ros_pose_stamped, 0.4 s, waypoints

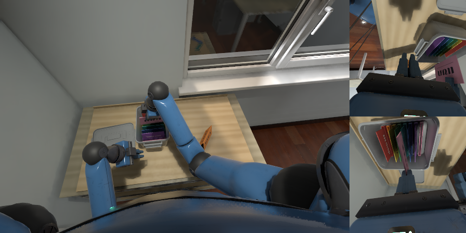R 497 70 251, 15 30 -94, -98 -8 -18, 1. L 333 122 201, 20 -46 -86, 98 7 19, 9. Base. Camera 99 -9 855, 54 -7 -84, -13 -99 0
right_pose: {position: {x: 0.4969, y: 0.0700, z: 0.2505}, orientation: {x: -0.732, y: 0.660, z: 0.047, w: 0.163}}
right_gripper: {position: 0.0014}
left_pose: {position: {x: 0.3329, y: 0.1220, z: 0.2007}, orientation: {x: 0.673, y: 0.691, z: -0.098, w: 0.243}}
left_gripper: {position: 0.0087}
base: {forward: 0.0000, left: 0.0000, turn_left: 0.000}

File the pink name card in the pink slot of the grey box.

right_pose: {position: {x: 0.4483, y: 0.0756, z: 0.2319}, orientation: {x: -0.694, y: 0.700, z: 0.049, w: 0.163}}
right_gripper: {position: 0.0000}
left_pose: {position: {x: 0.3332, y: 0.1221, z: 0.2006}, orientation: {x: 0.673, y: 0.691, z: -0.098, w: 0.243}}
left_gripper: {position: 0.0094}
base: {forward: 0.0002, left: 0.0000, turn_left: 0.000}
